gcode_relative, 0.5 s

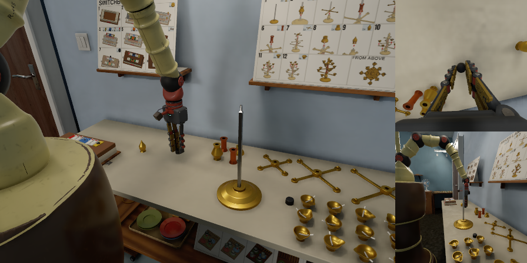R 610 -113 65, 0 0 -100, 44 90 0, 24. Base. Camera -246 -476 593, 85 28 -45, 28 -96 -5

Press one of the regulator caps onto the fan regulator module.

G91 G1 X0.0 Y0.3 Z10.4 A0.0 B0.1 C0.0 S15.0
